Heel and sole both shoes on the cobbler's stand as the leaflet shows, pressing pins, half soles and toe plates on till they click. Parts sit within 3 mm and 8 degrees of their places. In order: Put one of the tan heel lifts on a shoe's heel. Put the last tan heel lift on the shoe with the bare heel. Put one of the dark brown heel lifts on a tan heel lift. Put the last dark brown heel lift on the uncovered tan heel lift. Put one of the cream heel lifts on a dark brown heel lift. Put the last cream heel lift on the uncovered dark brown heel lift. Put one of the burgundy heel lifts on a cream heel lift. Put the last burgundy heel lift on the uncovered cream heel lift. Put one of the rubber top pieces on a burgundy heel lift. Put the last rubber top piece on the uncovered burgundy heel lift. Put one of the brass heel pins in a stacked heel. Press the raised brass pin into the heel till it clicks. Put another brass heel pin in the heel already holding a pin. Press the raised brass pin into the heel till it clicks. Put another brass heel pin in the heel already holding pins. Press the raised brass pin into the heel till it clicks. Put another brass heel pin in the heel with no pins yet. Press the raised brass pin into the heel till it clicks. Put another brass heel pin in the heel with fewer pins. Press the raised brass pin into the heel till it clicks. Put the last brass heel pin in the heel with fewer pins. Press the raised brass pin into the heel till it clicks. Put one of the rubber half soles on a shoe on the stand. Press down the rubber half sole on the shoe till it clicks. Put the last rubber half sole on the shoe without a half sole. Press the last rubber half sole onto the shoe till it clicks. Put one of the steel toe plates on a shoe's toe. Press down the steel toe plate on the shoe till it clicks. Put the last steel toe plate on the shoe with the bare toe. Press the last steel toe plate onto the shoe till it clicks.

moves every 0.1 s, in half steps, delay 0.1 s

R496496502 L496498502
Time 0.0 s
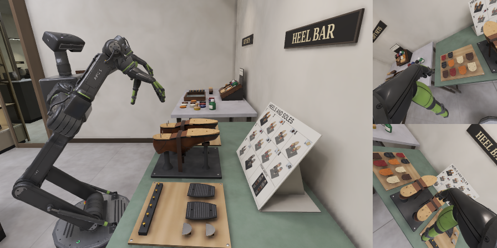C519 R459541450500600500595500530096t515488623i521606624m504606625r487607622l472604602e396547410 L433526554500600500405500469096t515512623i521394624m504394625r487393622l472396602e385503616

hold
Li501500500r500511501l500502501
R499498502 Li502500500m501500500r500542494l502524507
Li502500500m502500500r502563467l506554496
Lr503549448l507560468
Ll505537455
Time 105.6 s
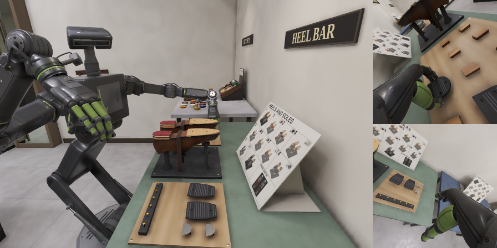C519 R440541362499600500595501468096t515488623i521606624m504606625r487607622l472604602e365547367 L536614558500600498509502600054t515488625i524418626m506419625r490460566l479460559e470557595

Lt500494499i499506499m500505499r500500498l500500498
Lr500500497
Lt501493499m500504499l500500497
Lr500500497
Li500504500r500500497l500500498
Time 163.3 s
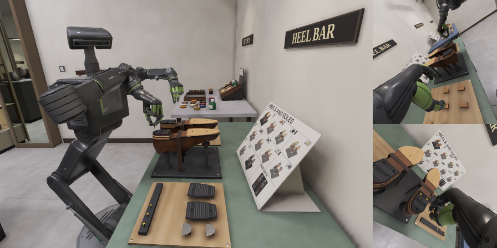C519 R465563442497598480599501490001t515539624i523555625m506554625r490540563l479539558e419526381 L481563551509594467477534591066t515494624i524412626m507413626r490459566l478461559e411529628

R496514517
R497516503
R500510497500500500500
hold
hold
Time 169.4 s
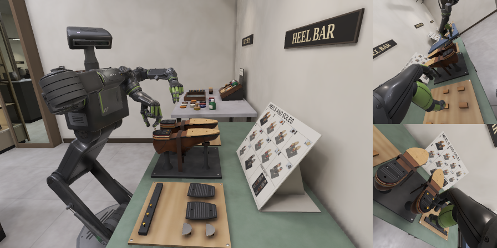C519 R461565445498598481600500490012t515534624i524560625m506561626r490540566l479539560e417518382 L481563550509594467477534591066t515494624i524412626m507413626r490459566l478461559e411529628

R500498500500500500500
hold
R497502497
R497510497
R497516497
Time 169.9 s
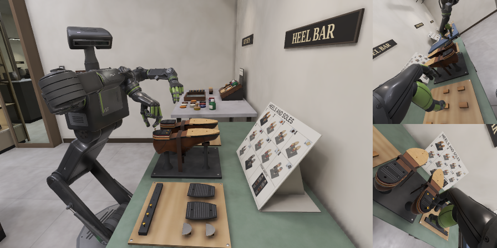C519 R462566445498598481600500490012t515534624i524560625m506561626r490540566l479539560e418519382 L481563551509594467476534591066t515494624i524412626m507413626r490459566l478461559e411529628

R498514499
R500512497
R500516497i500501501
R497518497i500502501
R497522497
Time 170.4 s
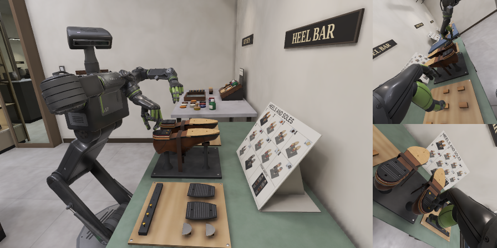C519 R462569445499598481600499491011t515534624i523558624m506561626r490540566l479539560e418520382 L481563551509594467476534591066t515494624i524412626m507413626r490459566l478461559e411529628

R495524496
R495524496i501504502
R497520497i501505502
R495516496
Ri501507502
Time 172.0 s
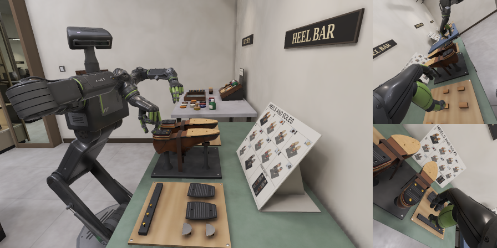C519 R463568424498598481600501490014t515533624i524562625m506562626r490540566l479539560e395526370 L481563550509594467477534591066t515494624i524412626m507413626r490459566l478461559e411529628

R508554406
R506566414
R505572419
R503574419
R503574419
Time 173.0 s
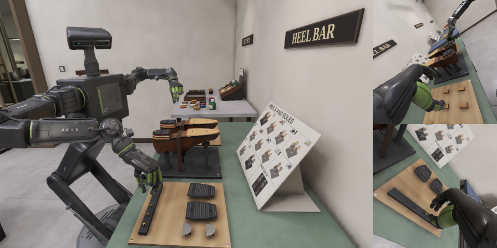C519 R466603382497598481600501490014t515533624i524562625m506562626r490540566l479539560e373541366 L481563550509594467477534591066t515494624i524412626m507413626r490459566l478461559e411529628

R500524497
R500512500
R500506500
R500500500
hold
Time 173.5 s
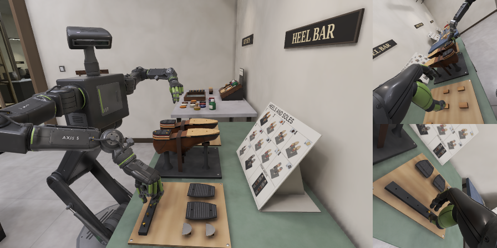C519 R466608381498598481600500491014t515533624i524562625m506562626r490540566l479539560e374541366 L481563550509594467477534591066t515494624i524412626m507413626r490459566l478461559e411529628

hold
hold
hold
R502498501
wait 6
R500506500
R500512500
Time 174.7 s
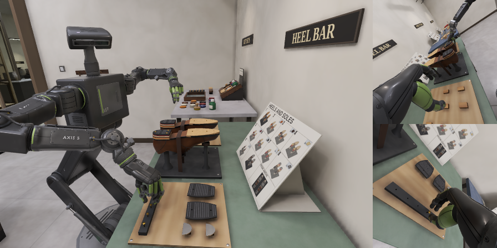C519 R467608381498598481600500490014t515533624i524562625m506562626r490540566l479539560e374541366 L481563550509594467477534591066t515494624i524412626m507413626r490459566l478461559e411529628

R500514500
R498514499
R498512499
R500508500
hold
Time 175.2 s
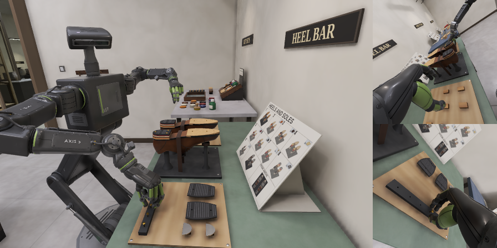C519 R467612381498598481600501490014t515533624i524562625m506562626r490540566l479539560e375542366 L481563550509594467477534591066t515494624i524412626m507413626r490459566l478461559e411529628

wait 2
Rt500503500i500496500m500494499
hold
Rt500504500i500495500m500495500
Rt500504500i500495500m500496500
Ri500495500m500496500
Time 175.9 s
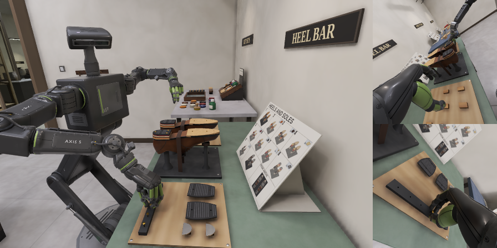C519 R467612381498598481600500490005t515536624i524557625m506556625r490540566l479539560e375542366 L481563550509594467477534591066t515494624i524412626m507413626r490459566l478461559e411529628

Rt500504500i500495500m500495500
Rt500501500i499499500m500500499
Rm500501499r500500498l500500499
Ri499500499
Rt500503499i500498499m500498500r500500498l500500498
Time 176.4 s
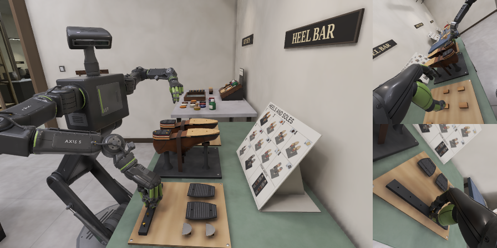C519 R467612381498598481600500490001t515538625i524554626m506553625r490540566l479539559e375542366 L481563550509594467477534591066t515494624i524412626m507413626r490459566l478461559e411529628

hold
Rr500500499
hold
R500490500
R500476500
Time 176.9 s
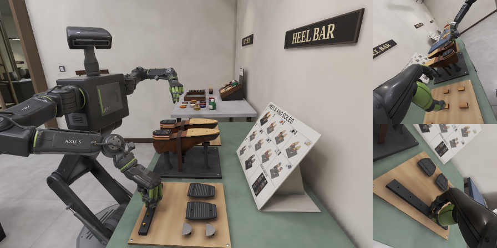C519 R467612381498598481600500490000t515538624i524553625m506553625r490540564l478539557e375542366 L481563550509594467477534591066t515494624i524412626m507413626r490459566l478461559e411529628

R500460503
R501446506
R502434520
R504426542
R508422562
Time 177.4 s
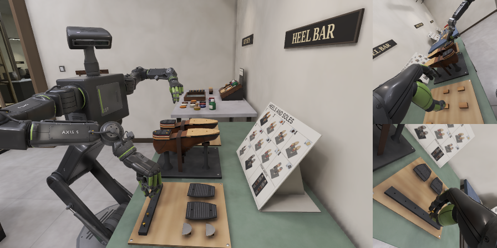C519 R467600383498598481600500490000t515538624i524553625m506553625r490540564l478539557e373539366 L481563550509594467477534591066t515494624i524412626m507413626r490459566l478461559e411529628

R512420573499500502500e546474504
R513422578e556466505
R513422578499500502500
R510424579
R510424579500500503500
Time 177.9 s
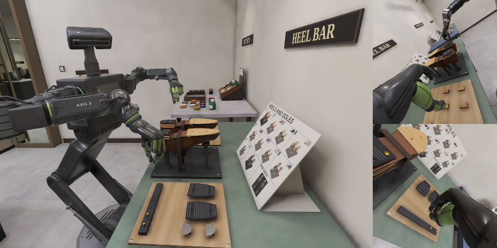C519 R470579402497598480600501490000t515538624i524553625m506553625r490540564l478539557e385532367 L481563550509594467476534591066t515494624i524412626m507413626r490459566l478461559e411529628

R511434584
R511446593499500502500
R513464600e589458543
R515480604499500502500e593460554
R515492607e595470564
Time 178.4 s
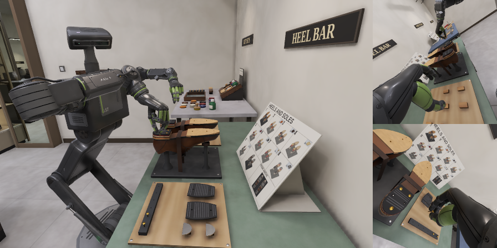C519 R473563427496598479600502490000t515538624i524553625m506553625r490540564l478539557e407522375 L481563550509594467476534591066t515494624i524412626m507413626r490459566l478461559e411529628

R515498607e592476571
R514500608500500503500e587478580
R514500605e579480587
R514500605
R514500605
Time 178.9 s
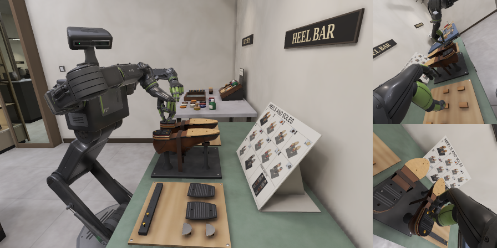C519 R477563456494597478599504490000t515538624i524553625m506553625r490540564l478539557e431515396 L481563551509594467476534591066t515494624i524412626m507413626r490459566l478461559e411529628

R513502600500498500500
R512500588
R509502573500500500500
R505506551
R501510527e510498532
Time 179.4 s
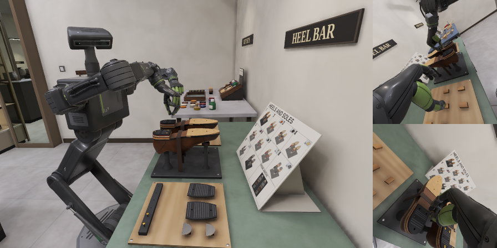C519 R481564483494597477599504490000t515538624i524553625m506553625r490540564l478539557e445514421 L481563551509594467476534591066t515494624i524412626m507413626r490459566l478461559e411529628

R498514509
R497512500
hold
hold
hold
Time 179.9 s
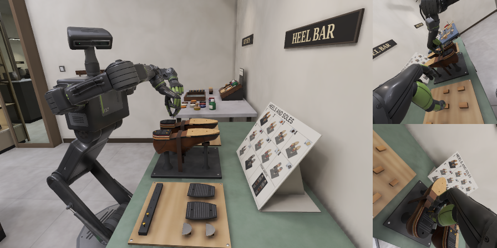C519 R481567486494597478599504490000t515538624i524553625m506553625r490540564l478539557e446514423 L481563551509594467477534591066t515494624i524412626m507413626r490459566l478461559e411529628

hold
hold
R497498495
hold
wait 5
R497498500495500503500
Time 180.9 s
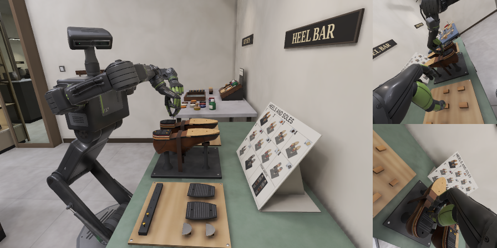C519 R481567486494597478599504490000t515538624i524553625m506553625r490540564l478539557e446514422 L481563551509594467476534591066t515494624i524412626m507413626r490459566l478461559e411529628

R497498503491500505500
R497500503493500505500
R498502499
R498504496
R498506496
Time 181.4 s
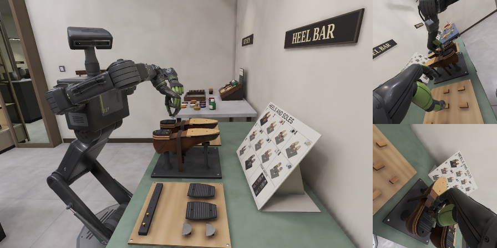C519 R481567486491596473599507490000t515538624i524553625m506553625r490540564l478539557e447514425 L481563551509594467476534591066t515494624i524412626m507413626r490459566l478461559e411529628

R497506497
R498504499
hold
hold
hold
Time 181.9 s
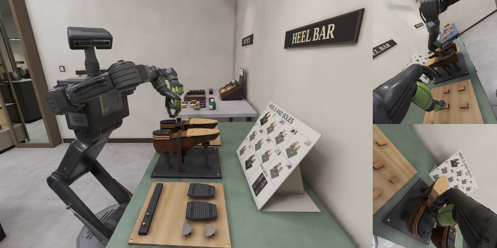C519 R481568486491596473599507490000t515538624i524553625m506553625r490540564l478539557e447515425 L481563551509594467476534591066t515494624i524412626m507413626r490459566l478461559e411529628

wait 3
R497502497
R497504497
R497506497
R498504499
R498502499
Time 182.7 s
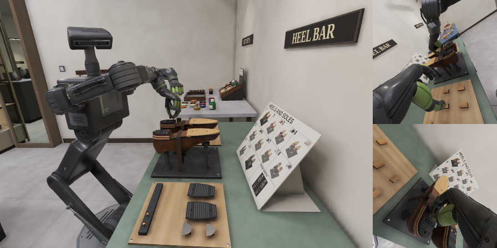C519 R481570486491596473599507490000t515539624i524553625m506552625r490540564l478539557e447515425 L481563551509594467477534591066t515494624i524412626m507413626r490459566l478461559e411529628

hold
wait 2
Rt501501500m500501500
Rt500498500i500503500m500504500r500500501l501500501
Rt500495500i500506500m500507500r500500502l500500502
Rt500495500i500507500m500507500l500500502
